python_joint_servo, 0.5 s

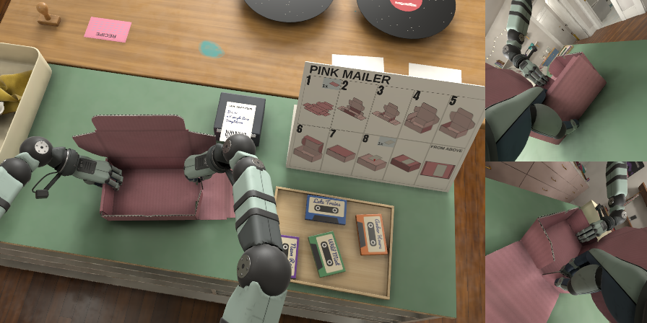R joints 112 20 28 57 -8 -59 -96, 618 -160 46, 11 1 -99, -6 100 0, 0, tips 12 34 105, 18 44 105, 3 46 106, -10 49 102. L joints 98 16 43 47 -7 -64 -92, 603 70 17, -3 -21 -98, 9 97 -21, 12, tips 12 -28 104, 18 -53 105, 3 -51 105, -11 -50 102. Torso joints 618. Base. Camera 225 -263 1100, 38 0 -92, 1 -100 1
right.servo_j([1.948, 0.353, 0.486, 0.993, -0.145, -1.022, -1.671])
right.gripper.move(0.000)
right.move_thumb(0.012, 0.034, 0.105)
right.move_index(0.018, 0.044, 0.105)
right.move_middle(0.003, 0.046, 0.106)
right.move_ring(-0.010, 0.049, 0.102)
left.servo_j([1.712, 0.276, 0.754, 0.822, -0.130, -1.124, -1.610])
left.gripper.move(0.012)
left.move_thumb(0.012, -0.028, 0.104)
left.move_index(0.018, -0.053, 0.105)
left.move_middle(0.003, -0.051, 0.105)
left.move_ring(-0.011, -0.050, 0.102)
torso.move(0.618)
base.move(0.000, 0.000, 0.000)

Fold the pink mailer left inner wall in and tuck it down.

right.servo_j([1.971, 0.401, 0.531, 1.100, -0.040, -0.910, -1.802])
right.move_thumb(0.014, 0.048, 0.099)
right.move_index(0.017, 0.039, 0.103)
right.move_middle(0.004, 0.039, 0.103)
right.move_ring(-0.010, 0.047, 0.101)
left.servo_j([1.706, 0.274, 0.755, 0.814, -0.131, -1.125, -1.612])
left.gripper.move(0.010)
left.move_index(0.018, -0.051, 0.104)
left.move_middle(0.003, -0.050, 0.105)
torso.move(0.620)
